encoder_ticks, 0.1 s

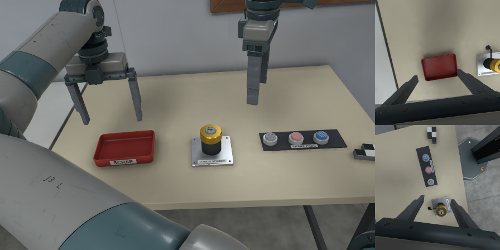R joints 118 13 -103 94 -63 83 27, 560 15 197, 0 0 -100, -76 66 0, 86. L joints 96 44 -85 79 92 -100 17, 694 352 127, 0 0 -100, -31 -95 0, 128. Torso joints 577. Camera 48 327 563, 76 -20 -62, -32 -94 -8
3392,2197,878,3120,1332,2989,2357,86,3142,2548,1081,2941,3097,913,2241,128,577

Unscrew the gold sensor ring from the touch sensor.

3407,2115,802,3048,1369,2922,2746,82,3142,2548,1081,2941,3098,912,2241,128,577
